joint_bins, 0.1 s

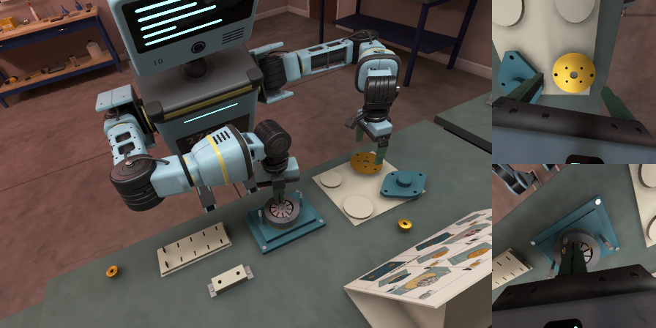R joints 123 1 -91 92 -86 89 -70, 420 83 86, 0 0 -100, 31 95 0, 2. L joints 137 86 -107 123 92 -90 114, 384 421 78, 0 0 -100, -98 22 0, 110. Torso joints 384. Base. Camera 883 -105 676, -72 18 -67, 37 91 -16

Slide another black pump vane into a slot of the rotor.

127 128 127 128 127 127 128 0 128 128 128 128 128 128 128 255 128 128 128 128
